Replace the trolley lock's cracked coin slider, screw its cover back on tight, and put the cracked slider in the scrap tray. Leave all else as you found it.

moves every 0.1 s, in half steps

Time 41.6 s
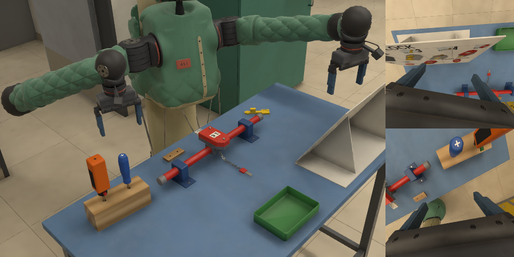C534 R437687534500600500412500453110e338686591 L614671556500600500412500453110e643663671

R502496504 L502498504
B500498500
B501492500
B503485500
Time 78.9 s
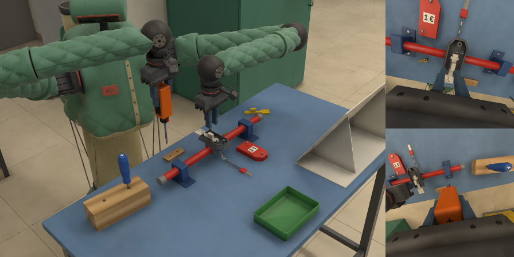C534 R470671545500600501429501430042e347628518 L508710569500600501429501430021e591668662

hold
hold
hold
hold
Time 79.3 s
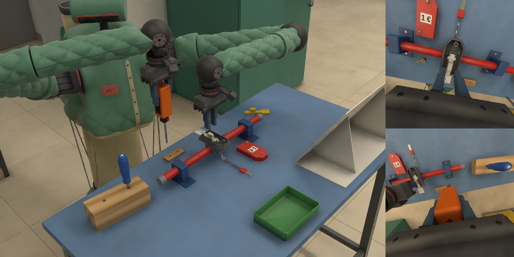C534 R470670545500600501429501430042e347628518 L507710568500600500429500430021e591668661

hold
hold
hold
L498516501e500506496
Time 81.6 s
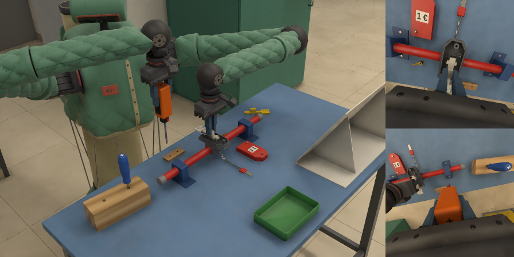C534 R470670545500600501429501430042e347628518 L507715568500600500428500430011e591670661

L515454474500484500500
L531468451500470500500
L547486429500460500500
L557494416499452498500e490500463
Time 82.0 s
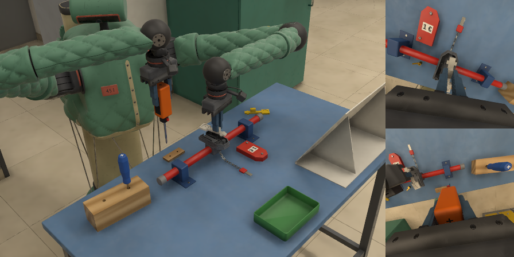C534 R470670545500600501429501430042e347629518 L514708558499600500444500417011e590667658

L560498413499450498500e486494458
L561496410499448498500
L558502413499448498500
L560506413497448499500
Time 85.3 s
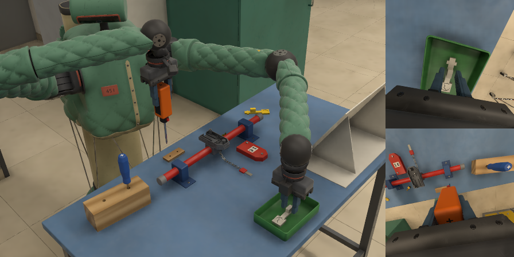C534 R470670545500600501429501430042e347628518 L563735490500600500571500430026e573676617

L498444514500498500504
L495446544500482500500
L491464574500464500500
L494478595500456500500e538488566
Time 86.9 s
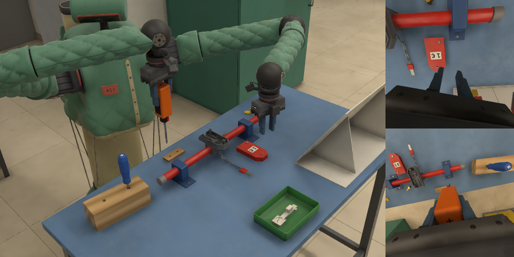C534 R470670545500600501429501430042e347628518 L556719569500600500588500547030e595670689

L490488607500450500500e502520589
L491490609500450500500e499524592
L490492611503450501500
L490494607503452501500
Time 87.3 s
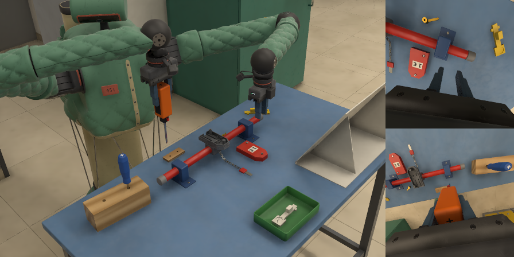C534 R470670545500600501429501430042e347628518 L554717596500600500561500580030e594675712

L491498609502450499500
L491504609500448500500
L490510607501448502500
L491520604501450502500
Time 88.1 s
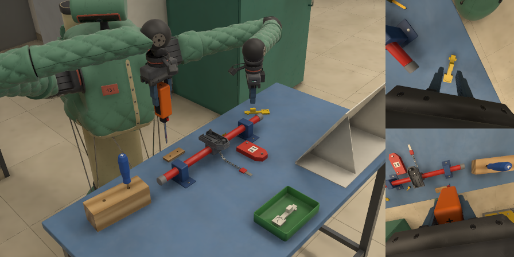C534 R470670545500600501429501430042e347629518 L551725634500600500500500600030e583694752

L496500511500496500500
L498496501
hold
hold
hold
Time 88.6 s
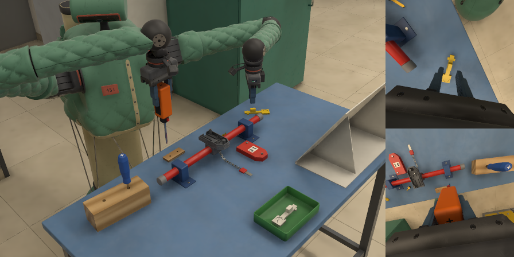C534 R470670545500600501429501430042e347629518 L551725634500600500500500600030e582695754

hold
L501518502
L505540502500502500500
L503544503
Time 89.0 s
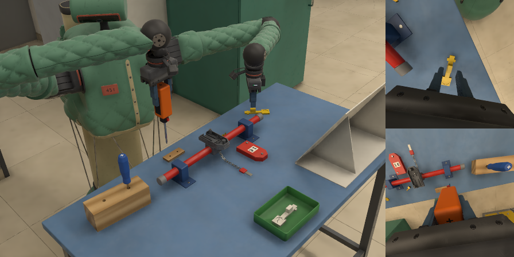C534 R470670545500600501429501430042e347629518 L552731635500600500501500600030e582695755

L499536503e496508502
L499526503e499508498
L498514501e501502497
L498506501e501498493
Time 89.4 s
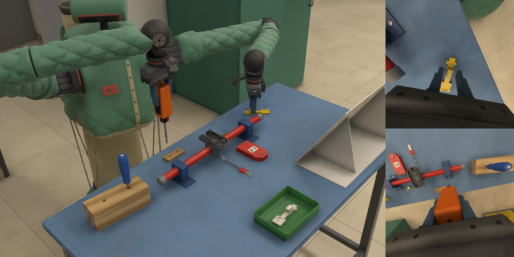C534 R470670545500600501429501430042e347629518 L552736635500600500501500600030e581697756

Le502500495
hold
L496496502500500500470
hold
hold
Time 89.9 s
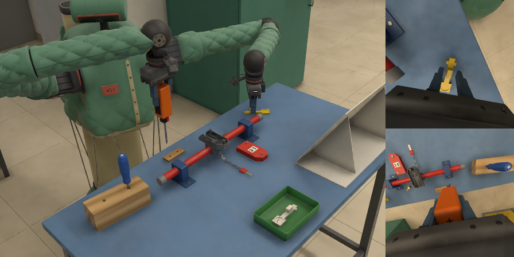C534 R470670545500600501429501430042e347629518 L552736635500600500501500600030e581697756

hold
hold
hold
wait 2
L497474499
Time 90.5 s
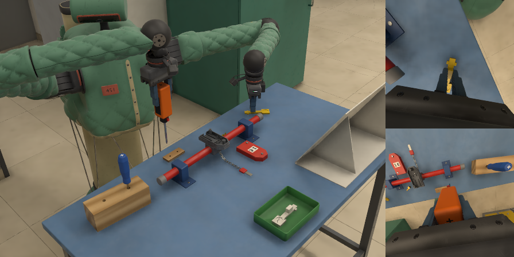C534 R470670545500600501429501430042e347629518 L552736635500600500501500600011e581697756

L496452495500504500500
L492448492500522500500
L490452491500542500500
L487452486500556500500
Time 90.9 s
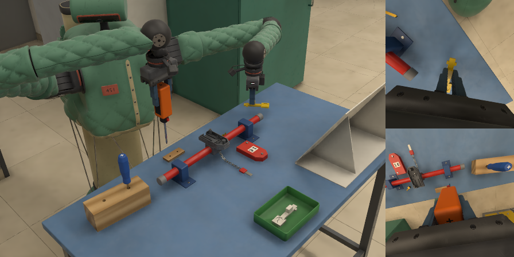C534 R470670545500600501429501430042e347629518 L551725633500600500523500597011e583695753

L485450480500564500500
L482454479500566500500
L479458477500568500500
L476466471500566500500
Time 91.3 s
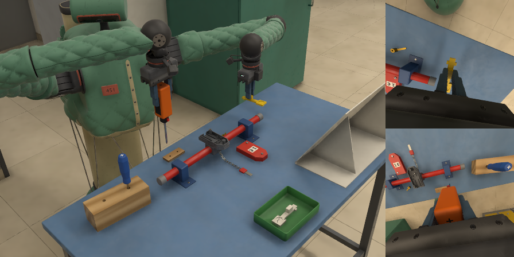C534 R470670545500600501429501430042e347629518 L547716628500600500568500574011e586690745

L471470465500568500500e518464442
L469476459500566500500e518460437
L465480456499566498500e518460435
L465486454498566501500
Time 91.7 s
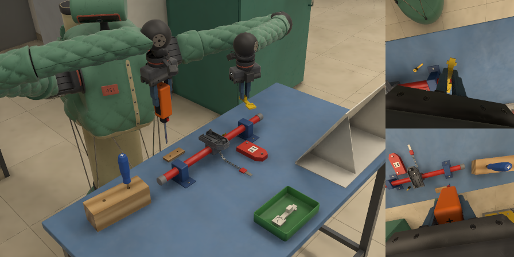C534 R470671545500600501429501430042e347629518 L541712618501600500595499531011e591682732

L465488454498566501500
L465490454500568500500
L465490454500566500500
L465490454500566500500e509472431
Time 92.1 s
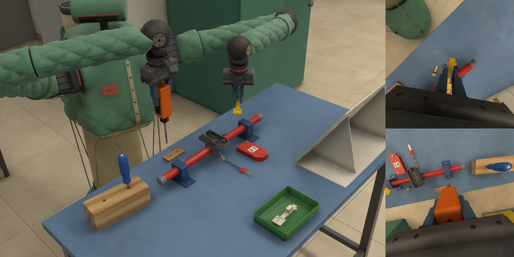C534 R470670545500600501429501430042e347629518 L534711607500600501598500480011e593675718

L465490454498566501500e504472430
L465490454498566501500e503474433
L465490454500566500500e504480430
L465490454500568500500e501482428
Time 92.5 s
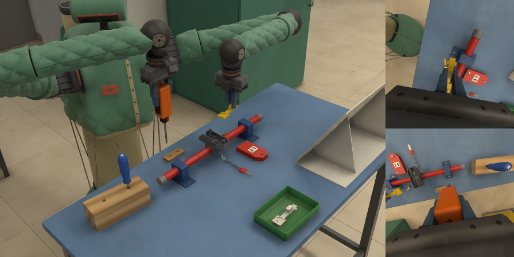C534 R470670545500600501429501430042e347629518 L527709598500600500579500439011e594669703

L465492454500566500500e500484430
L465494454498566501500e498488431
L464494453498568501500e495486430
L465494454500566500500
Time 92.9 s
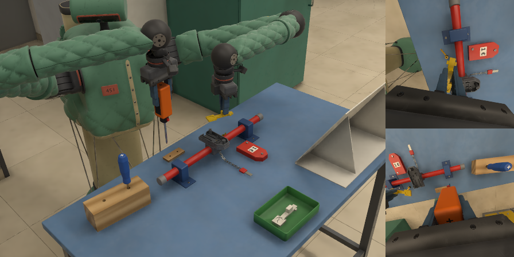C534 R470671545500600501429501430042e347628518 L519708586500600500533500405011e594665689

L465494454500566500500
L465496454500568500500
L465498454500568500500e491498430
L465498454498568501500e486498429
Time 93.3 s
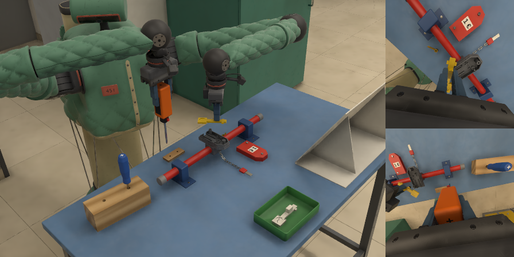C534 R470670545500600501429501430042e347629518 L512708576500600501482501402011e592663674

L465500456498566501500e489504435
L471508465500564500500e490510443
L479514477500556500500e495518459
L488518488500544500500e499522474
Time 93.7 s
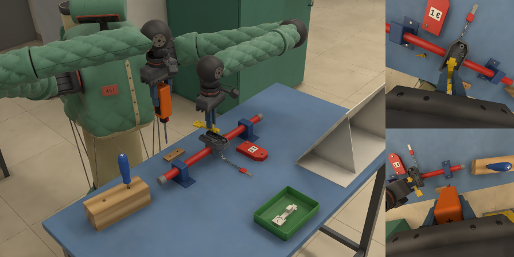C534 R470670545500600501429501430042e347628518 L507711568500600500440500420011e590665663

L493516494500532500500e499514483
L497512499500520500500
L497506499499512498500
L496500500499506498500
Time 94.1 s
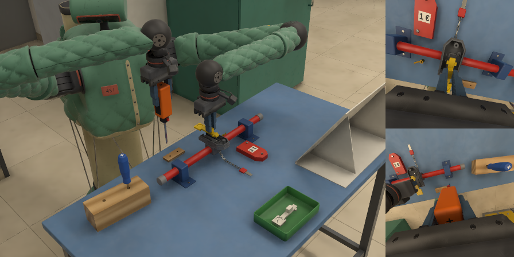C534 R470670545500600501429501430042e347628518 L507714568500600500429501429011e591666661

L496498502
hold
hold
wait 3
L498498501
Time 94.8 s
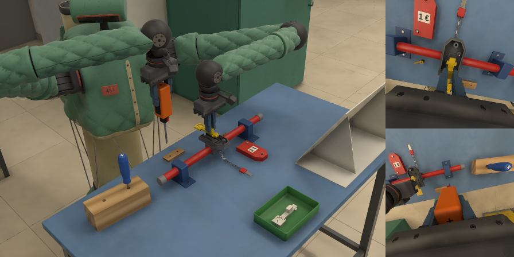C534 R470670545500600501429501430042e347628518 L507714568500600500429501430011e590666661

L498504501500502500500
L498508501
L496508502
L496508502
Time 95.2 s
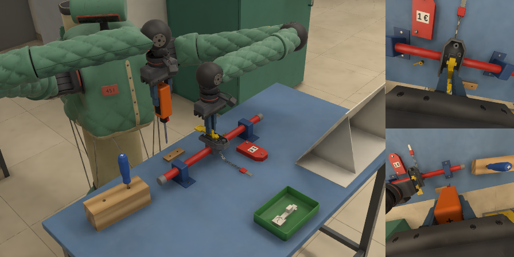C534 R470670545500600501429501430042e347628518 L507716568500600500428501430011e591667661

L496508502
L496508502
L498508501
L498508501
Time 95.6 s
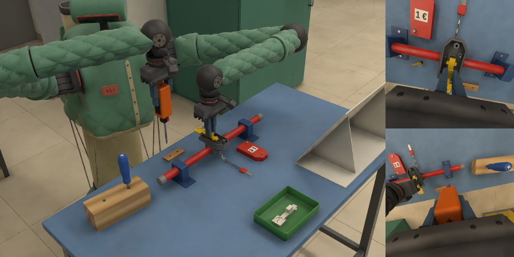C534 R470670545500600501429501430042e347628518 L507718568500600500428501430011e591669661

L498508501
L496506502
L496502502
L498496501
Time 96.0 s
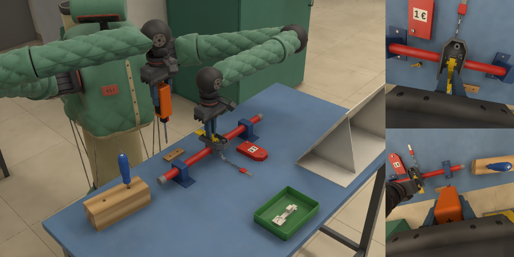C534 R470670545500600501429501430042e347628518 L507720568501600500428500430011e591669661

L498496501
hold
hold
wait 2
L496498502500500500514
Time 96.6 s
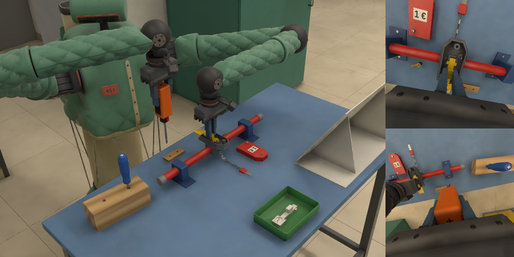C534 R470670545500600501429501430042e347628518 L507720568500600500428500430011e591670661

L496498500500500500510
hold
hold
L499490503
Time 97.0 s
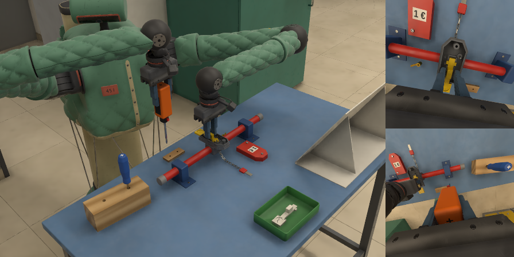C534 R470670545500600501429501430042e347628518 L507720568500600500428500430021e591670661

L500462504
L505444515500500500503
L523458547
L539482574e520510585
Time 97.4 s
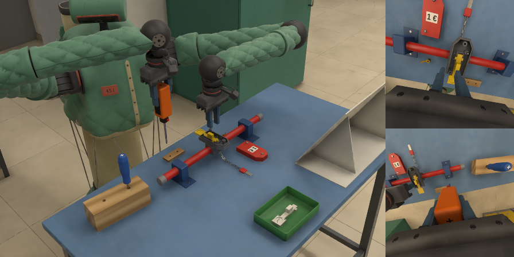C534 R470670545500600501429501430042e347628518 L511712575500600500428500430024e592668667

L546502585
L541524578
L529556557500498500500
L516574532
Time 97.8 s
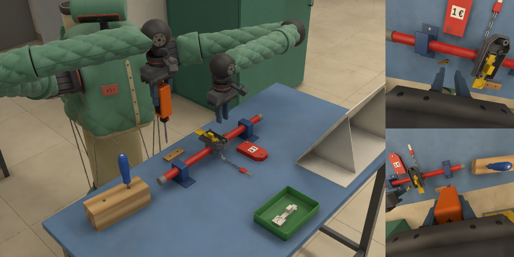C534 R470670545500600501429501430042e347629518 L519720590500600500429500430024e596674687

L506566513500500500500e505530517
L500546504e501514502
L496520502e499508494
L496502502
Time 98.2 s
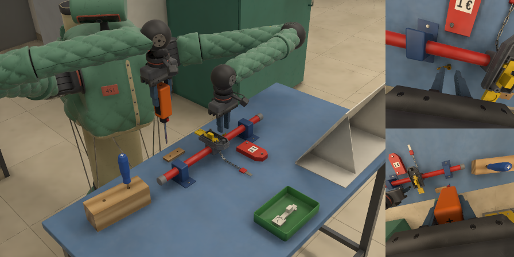C534 R470670545500600501429501430042e347629518 L520729590500600500429500430024e596678690

hold
hold
hold
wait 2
L498514501
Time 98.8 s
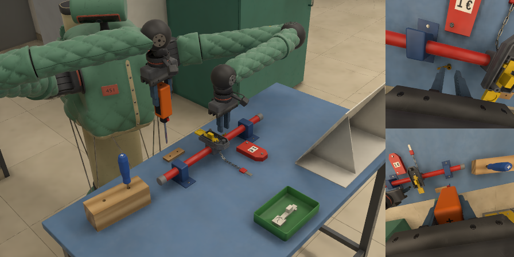C534 R470670545500600501429501430042e347629518 L520729591500600500429500430024e596678690

L499530503
L497532503
L496524502
L496516502
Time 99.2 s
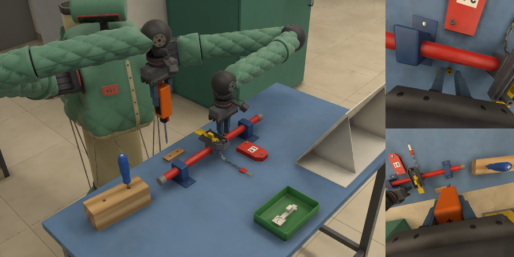C534 R470670545500600501429501430042e347629518 L520736591500600500429500430024e596681690

L498512501
hold
hold
L498496501500500500476
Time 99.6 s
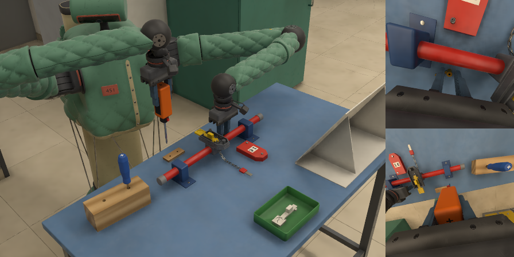C534 R470670545500600501429501430042e347629518 L520738591500600500429500430024e596682690

hold
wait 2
L496498502
hold
hold
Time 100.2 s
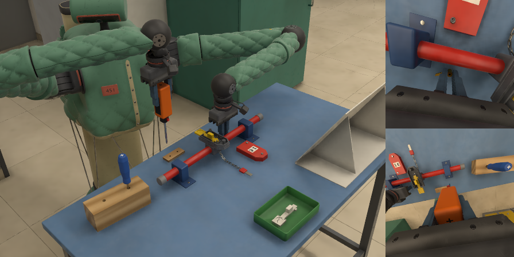C534 R470670545500600501429501430042e347629518 L520738591500600500429500430012e596682690

hold
hold
L498466501
L498432501
L497408499e494462492
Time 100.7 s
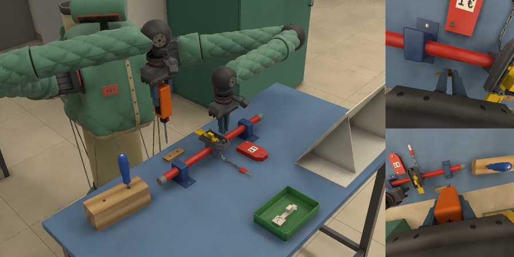C534 R470670545500600501429501430042e347629518 L520729591500600500429499430012e596680690

L495398493
L489404470
L482424444
L478456420
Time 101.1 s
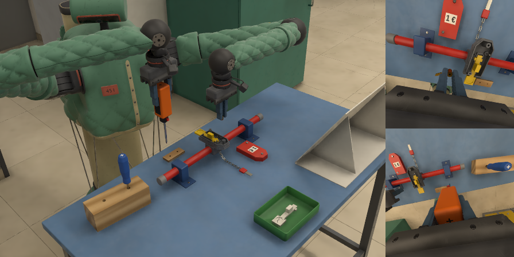C534 R470670545500600501429501430042e347629518 L517711582500600500429500430012e595671682

L474480406e481476397
L472494401e477482394
L473498409e478492405
L481510436e483502431
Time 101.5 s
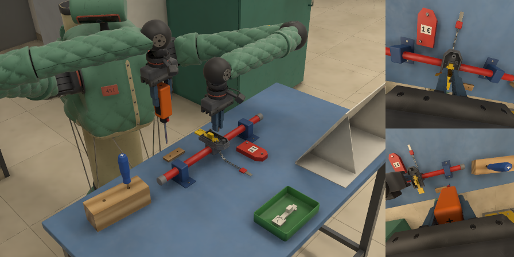C534 R470671545500600501429501430042e347629518 L513710561500600501429500430012e591666662

L489520465
L494518487
L496510495
L497504497
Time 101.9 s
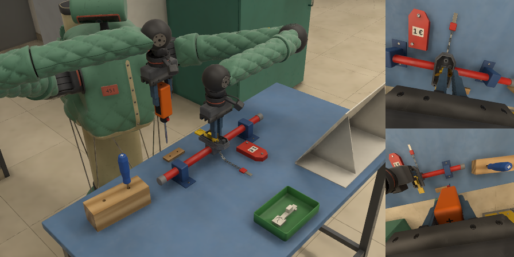C534 R470670545500600501429501430042e347628518 L512714558500600500429500430012e590667657

hold
hold
hold
hold
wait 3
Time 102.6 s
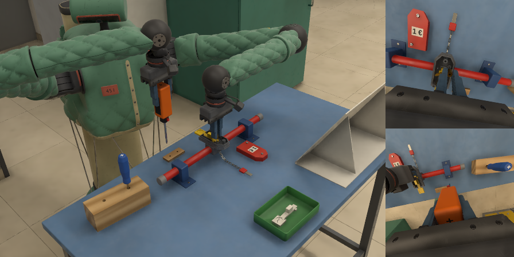C534 R470670545500600501429501430042e347628518 L512714558500600500429500430012e590668657

L498502501
L498506501
L498508501
L498508501
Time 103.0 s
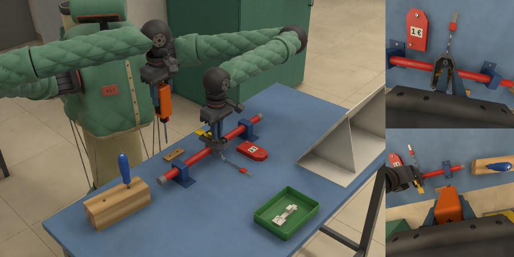C534 R470670545500600501429501430042e347628518 L512716558500600500429500430012e590668657

L498508501
L496506502
L496508502
L498508501
